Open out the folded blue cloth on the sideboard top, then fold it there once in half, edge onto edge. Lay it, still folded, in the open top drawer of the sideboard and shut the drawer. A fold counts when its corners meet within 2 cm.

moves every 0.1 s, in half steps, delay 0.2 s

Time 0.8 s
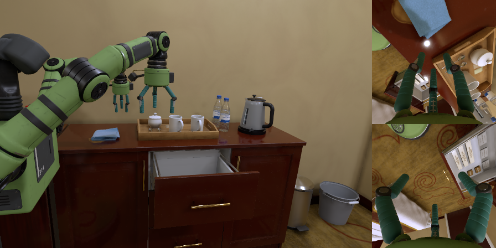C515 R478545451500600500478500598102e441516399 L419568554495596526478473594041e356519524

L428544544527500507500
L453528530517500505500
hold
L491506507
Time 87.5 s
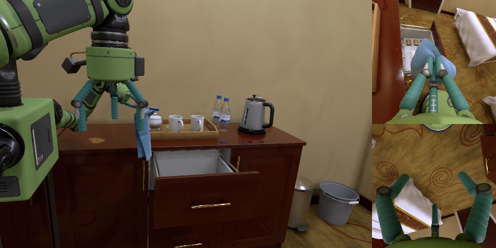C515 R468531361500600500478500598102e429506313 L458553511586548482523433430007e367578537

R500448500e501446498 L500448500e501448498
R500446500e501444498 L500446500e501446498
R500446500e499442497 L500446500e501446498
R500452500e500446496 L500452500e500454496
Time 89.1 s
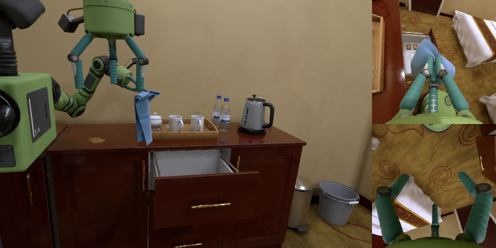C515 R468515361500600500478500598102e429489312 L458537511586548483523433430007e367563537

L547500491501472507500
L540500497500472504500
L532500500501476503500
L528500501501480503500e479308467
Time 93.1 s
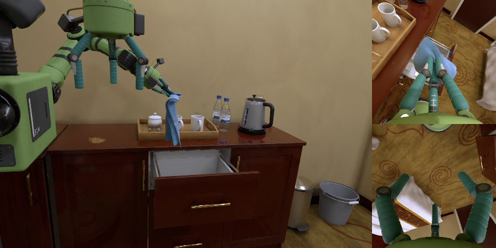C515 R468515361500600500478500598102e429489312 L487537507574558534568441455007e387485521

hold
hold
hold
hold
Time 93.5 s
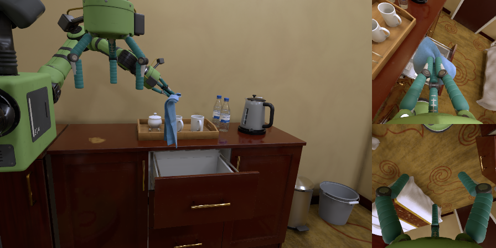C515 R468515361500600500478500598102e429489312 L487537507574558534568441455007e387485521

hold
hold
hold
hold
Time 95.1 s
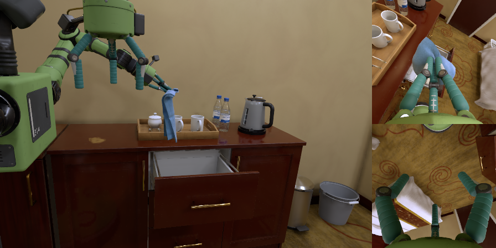C515 R468515361500600500478500598102e429489312 L482533514580552531560436453007e375486524

L465498496491522479500e424546521
L469500485491524481500
L475504477491522485500
L479502476492520488500
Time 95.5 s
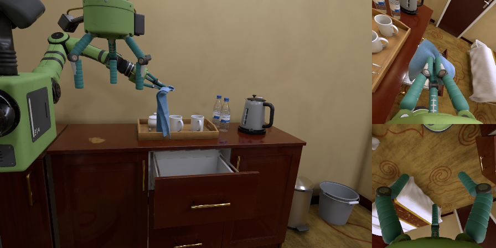C515 R468515361500600500478499598102e429489312 L476531517588543519547428449007e361492528

L487502479495516491500
L493502486
hold
hold
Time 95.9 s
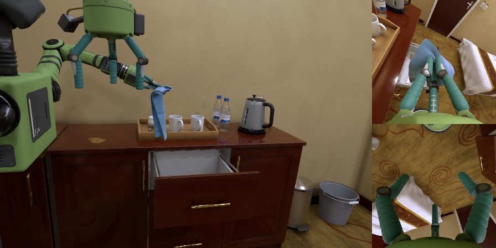C515 R468515361500600500478500598102e429489312 L472532513593537507535422448007e353499530

L500500500
hold
hold
hold
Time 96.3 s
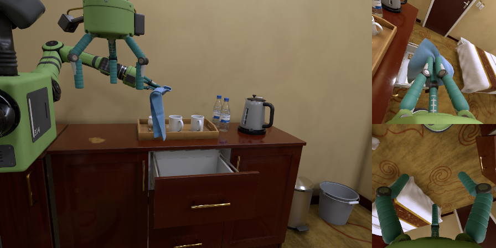C515 R468515361500600500478500598102e429489312 L472532512593536505533421448007e353500531

hold
hold
L499500508500498500500
L496500524500492500500
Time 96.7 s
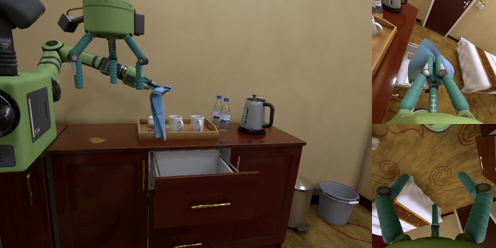C515 R468515361500600500478500598102e429489312 L472532512593536505533421448007e353500531

L491500542501486503500e491506501
L490504554501480503500e491518507
L490508556502478505500e496534516
L490512554502478505500e499552523
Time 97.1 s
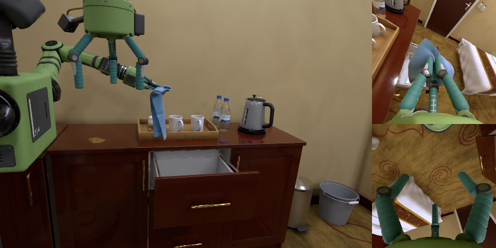C515 R468515361500600500478500598102e429489312 L471532515593536508535422449007e352500530

L492514546502480505500e505568530
L495518539502482505500e512578533
L498520532502484505500e520586534
L500522526501486507500e527592533
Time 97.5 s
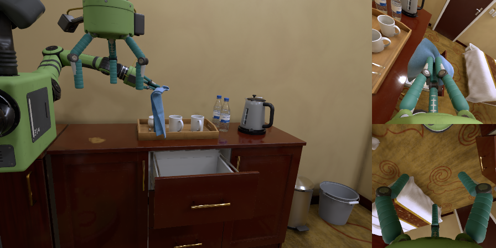C515 R468515361500600500478500598102e429489312 L470534524590539519543423452007e351507533

L502524520501488507500e533594529
L507524516501490507500e538586524
L509526510502490505500e542574519
L514528504502490505500
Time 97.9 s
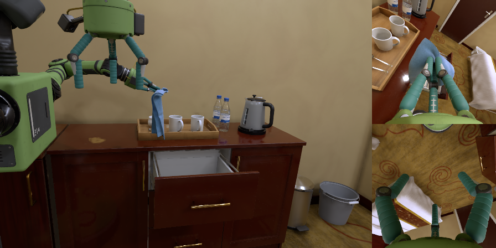C515 R468515361500600500478500598102e429489312 L469537529587541526549425456007e355521539

L517530496501490507500
Re502500501 L523532486501492509500e559542509
L528532479501494509500e566534508
L533530468502496510500e571520506
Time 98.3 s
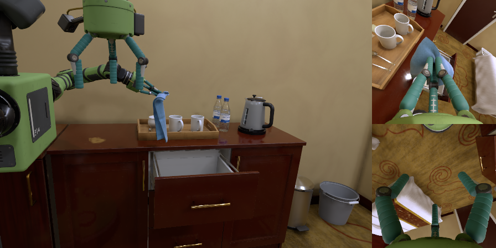C515 R468515361500600500478500598102e429489312 L471541530584544531554427457007e361532541

L537528457502498510500e579512502
Re500498500 L538522449502500510500e579500498
Re499500502 L540516445502502510500e578488495
Re499502502 L537508442502504510500e575478492
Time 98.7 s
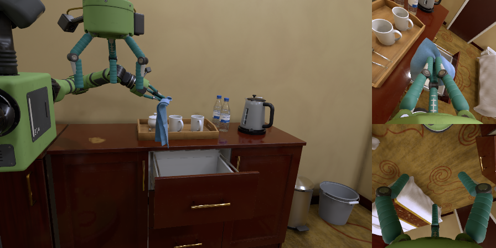C515 R468515361500600500478500598102e429489312 L476546526581548534559430459007e372537542

Re499500502 L534502445502504510500e569468490
L528496447502504510500e561464488
L524492452502502510500e556454486
L519488458502502510500e544454488
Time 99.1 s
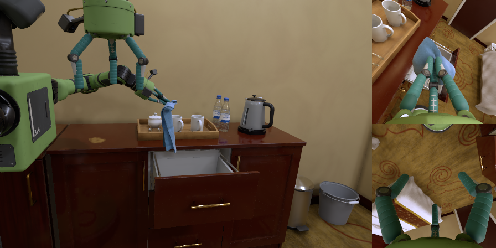C515 R468515361500600500478500598102e429489312 L482548517579552533562434457007e384534541

L514484467501502509500e537452485
L511480474501500507500e527454487
L506480481500500506500e521458487
L504480486500498504500e516462487
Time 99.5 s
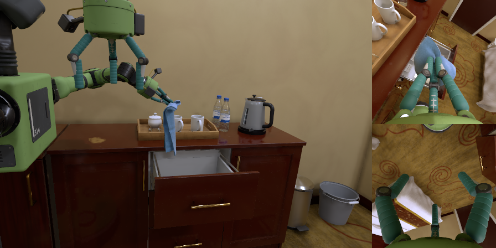C515 R468515361500600500478500598102e429489312 L486547510576555533564438455007e393527539

L501482492500498504500e508466490
L500484494500498504500
hold
L501492498
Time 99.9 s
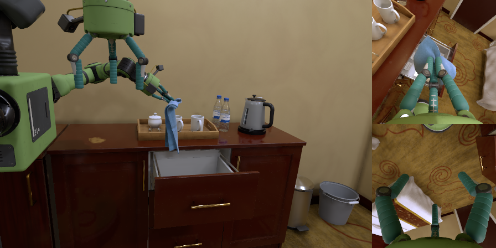C515 R468515361500600500478500598102e429489312 L487543507574558534567440455007e396519537

hold
hold
hold
hold
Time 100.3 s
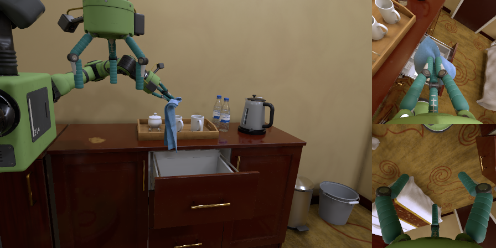C515 R468515361500600500478500598102e429489312 L487542507574559534568441456007e396519536

hold
hold
hold
hold
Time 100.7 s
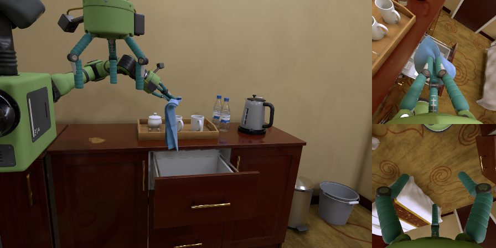C515 R468515361500600500478500598102e429489312 L487542507574559534567441456007e396518536

hold
hold
hold
hold
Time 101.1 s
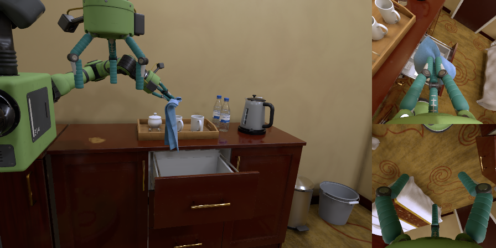C515 R468515361500600500478500598102e429489312 L487542507574559534567441456007e396519536

hold
hold
hold
hold
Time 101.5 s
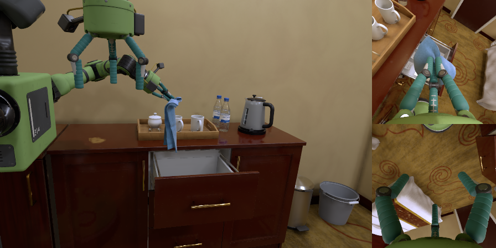C515 R468515361500600500478500598102e429489312 L487542507574559534567441456007e396519536

hold
hold
hold
hold
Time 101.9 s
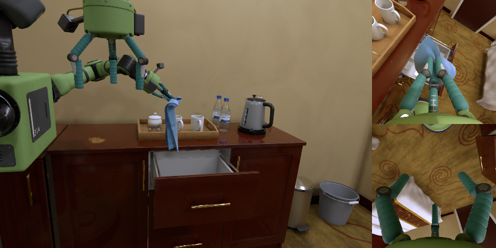C515 R468515361500600500478500598102e429489312 L487542507574559534567441456007e396519536

L508516501
L516534504
L522550505
L524552505
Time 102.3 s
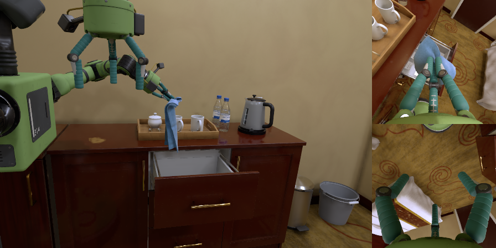C515 R468515361500600500478500598102e429489312 L487542507574559534567441456007e396519536

L518538503
hold
hold
hold
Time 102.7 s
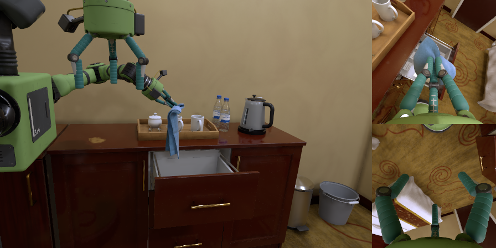C515 R468515361500600500478500598102e429489312 L491550507573559534568441456007e398522536

hold
hold
hold
R500504500 L500502500
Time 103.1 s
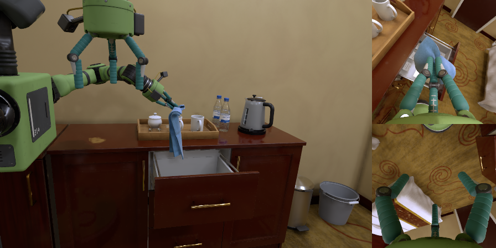C515 R468515361500600500478500598102e429489312 L491551507574559534567441456007e398522536

R500512500e500512500 L500510500e501506498
R500526500e500526500 L500524500e501520498
R500540500e500542500 L500542500e501536498
R500554500e501552498 L500556500e500550500
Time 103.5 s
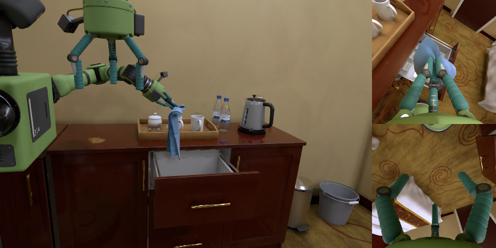C515 R468515361500600500478500598102e429489312 L491551507574559534567441456007e398522536

R500564500e502558496 L500566500e502558501
R500564500e502558496 L500564500e502558501
R500560500e501556498 L500560500e502556501
R500552500e500554500 L500552500e501552498
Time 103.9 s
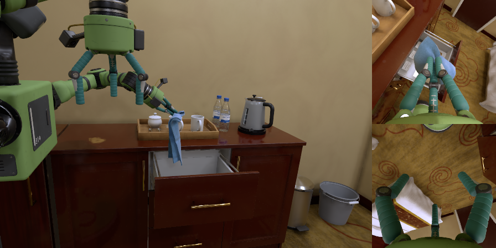C515 R468523361500600500478500598102e429497312 L491559507574559534568441456007e398529536

R500552500e499554502 L498552499502500501500e501552498
R500556500e500556500 L500556500e501556498
R500556500e500556500 L500554500e501556498
R500556500e500556500 L500554500e500556500
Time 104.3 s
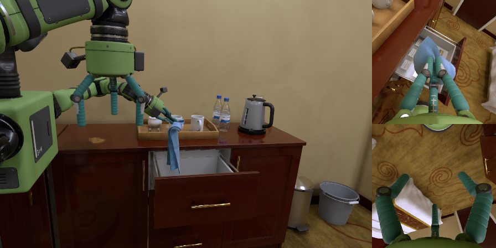C515 R468532361500600500478500598102e429506311 L491569508574559534568441456007e398538536

R500556500e500556500 L500554500e500556500
R500554500e500556500 L500554500e500556500
R500556500e500556500 L500558500e500556500
R500556500e500556500 L500556500e500556500
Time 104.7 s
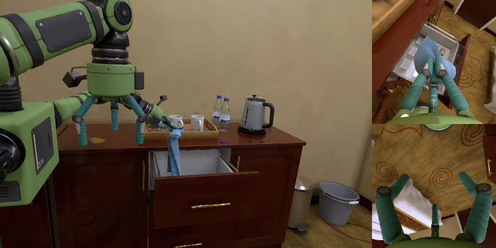C515 R468542361500600500478500598102e429515311 L491577507573559534568441455007e398547536

R500556500e500556500 L500556500e500556500
R500550500e499552502 L500550500e500554500
R500538500e498546506 L500540500e498548499
R500524500 L500524500
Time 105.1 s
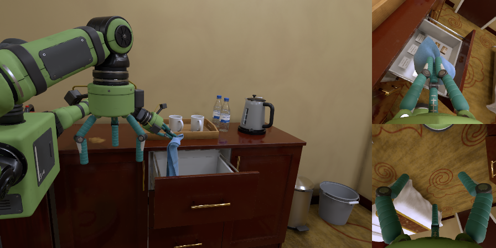C515 R468552361500600500478500598102e429526311 L491588507573558534568441455007e399558536

hold
hold
hold
hold
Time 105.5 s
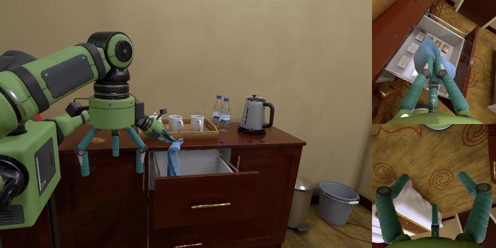C515 R468556361500600500478500598102e429530312 L491592507573559534568441455007e398562536

hold
hold
R500500500
hold
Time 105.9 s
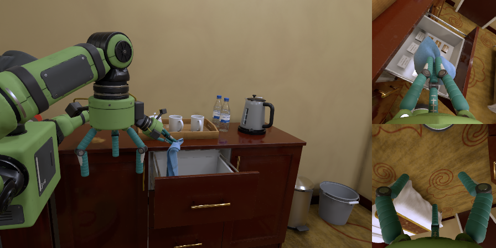C515 R468556361500600500478500598102e429530312 L491592507573559534568441455007e399562536

hold
hold
hold
hold
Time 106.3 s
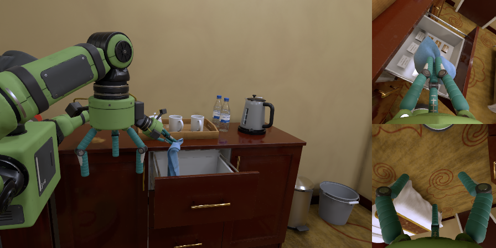C515 R468556361500600500478500598102e429530312 L491592507573559534568441455007e399562536

hold
L490512498
L480524496
L466540493
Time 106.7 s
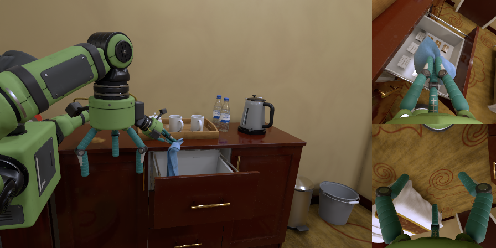C515 R468556361500600500478500598102e429530312 L491592507573559534568441455007e399562536

L463550491
L476556495
L499556497
L531546504
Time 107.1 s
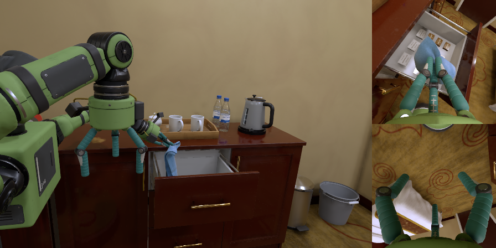C515 R468556361500600500478500598102e429530312 L487597507573558534568441455007e396564537

L554534505498500499500
L570522508499500497500
L575518507
L575518507
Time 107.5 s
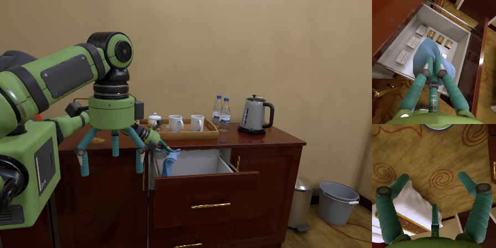C515 R468556361500600500478500598102e429530312 L489605507573558534568441455007e398567537

L575518507502500496500e549504477
L575520507e547502476
L573524506
L571528506500500496500
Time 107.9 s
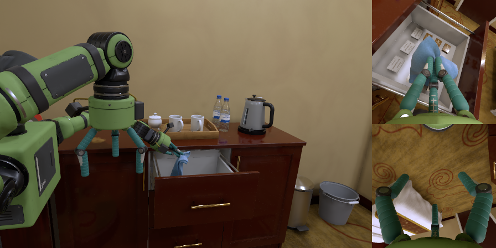C515 R468556361500600500478500598102e429530312 L501608508574558534567441456007e406569534

L569532505
L567534506
L560532506
L544522503501500498500
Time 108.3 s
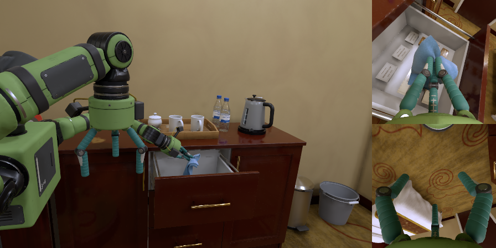C515 R468556361500600500478500598102e429530312 L513612509575556535566439456007e414570530

hold
hold
hold
L500500500
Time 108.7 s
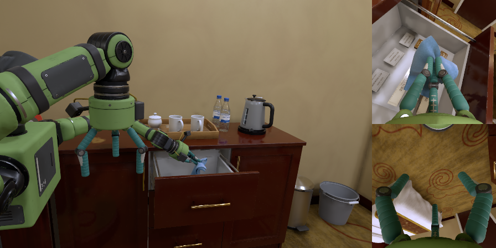C515 R468556361500600500478500598102e429530312 L521617510575556535566439456007e419573526

hold
hold
hold
hold
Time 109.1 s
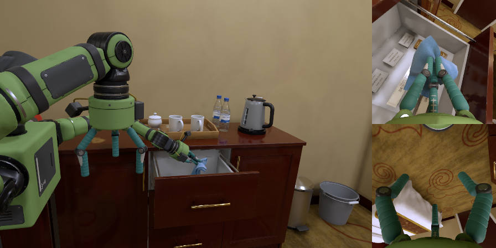C515 R468556361500600500478500598102e429530312 L521617510576556535565439455007e419573526

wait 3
L509508504501498498500
L520516508
L535528515499496497500
L545536516500494496500
L549542518500492496500
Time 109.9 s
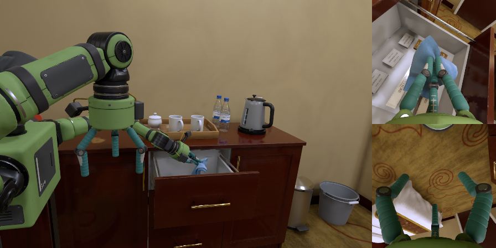C515 R468556361500600500478500598102e429530312 L522618510576555535565438456007e420573525

L551542519502492496500
L551544519502492496500
L549546518500492496500
L547548517500492496500
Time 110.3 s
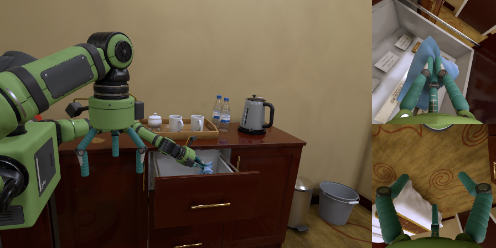C515 R468556361500600500478500598102e429530312 L530624513575554538566437458007e425577521

L547548517500494496500
L547548517502494496500
L547550517502494496500
L548550515
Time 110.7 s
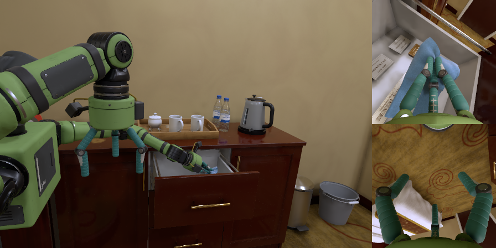C515 R468556361500600500478500598102e429530312 L538631516575552541566436461007e431583514

L546550515
L538548512501498498500
L528546510
L515538506
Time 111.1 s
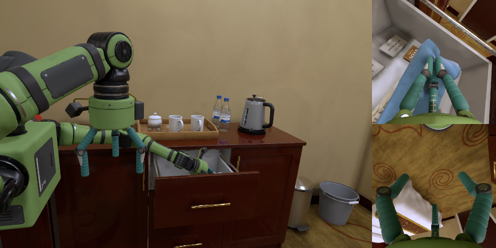C515 R468556361500600500478500598102e429530312 L546639519574551543566435463007e437589504

L507530503
L502518501
L500508500
hold
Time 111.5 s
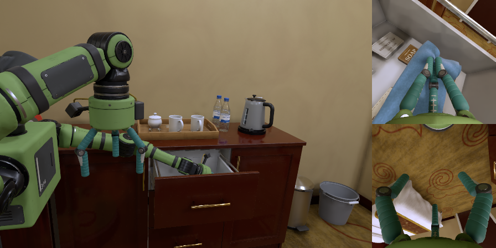C515 R468556361500600500478500598102e429530312 L549646520574551544566435463007e440595495

hold
hold
hold
hold
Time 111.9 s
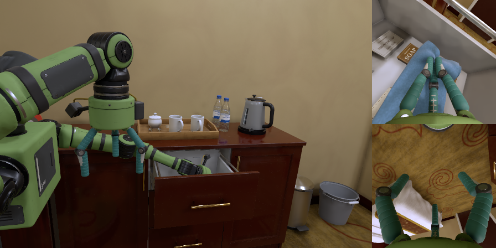C515 R468556361500600500478500598102e429530312 L549647520574550544566435463007e440596494

L500498500500500500514
L500496500500500500536
L500492500
L500488500
L500484500
L500478500
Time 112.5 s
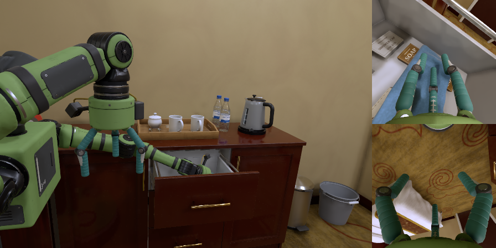C515 R468556361500600500478500598102e429530312 L549647520574550544566435463042e440595494

L493458497e494466534
L486436492e485448552
L474406485
L463384480501500503495
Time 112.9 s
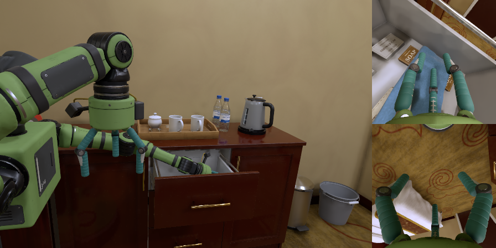C515 R468556361500600500478500598102e429530312 L549643520574550544566435463043e440593497

L453372472502502510500
L444370464505504519494
L437374459508508527500
L430378454510510532495
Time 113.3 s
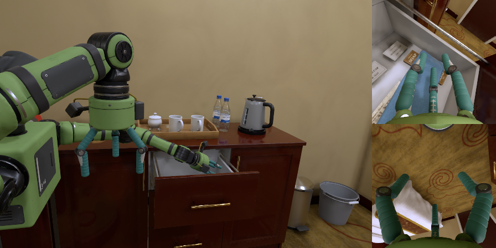C515 R468556361500600500478500598102e429530312 L544627517574551544567436462038e436581508

L428380453511510535500e480408511
L427384450513510538495e486410498
L430396439514510540500e495414481
L434414425514512545495
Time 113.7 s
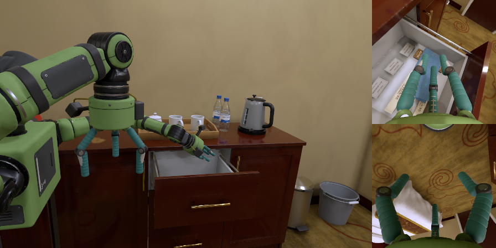C515 R468556361500600500478500598102e429530312 L533607510568559544574448456028e431567514

L442442400516514550500
L450468380518514555494
L454488364519516558500
L457500357519516558496
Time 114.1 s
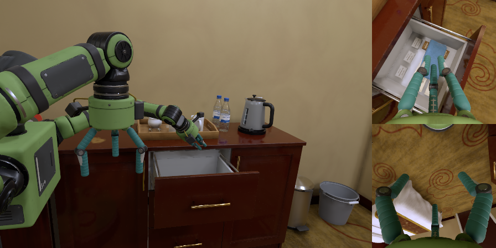C515 R468556361500600500478500598102e429530312 L523591500556570545580470448019e431555510

L459514358518516555500
L463526364518514551500
L469540377516512545500
L475548392513510538493
